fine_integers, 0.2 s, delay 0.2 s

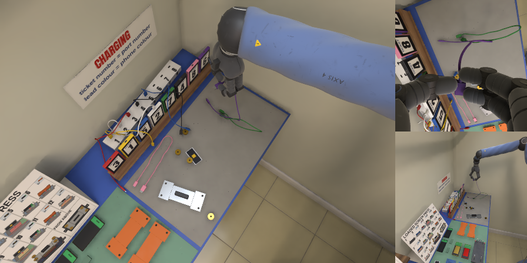R 257 -1032 1151, 2 -3 -100, -36 93 -4, 4, tips 0 -17 159, 15 6 161, -15 14 161. Base. Camera 427 -610 1880, -8 -35 -94, -98 19 1
25748,-103169,115061,-5652,30735,-542,422,0,-1666,15893,1517,606,16061,-1517,1406,16120,0,0,0

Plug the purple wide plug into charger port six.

26289,-101769,121801,-16528,26383,-1931,0,0,-1106,15592,1517,136,15761,-1517,785,15791,-2,2,1
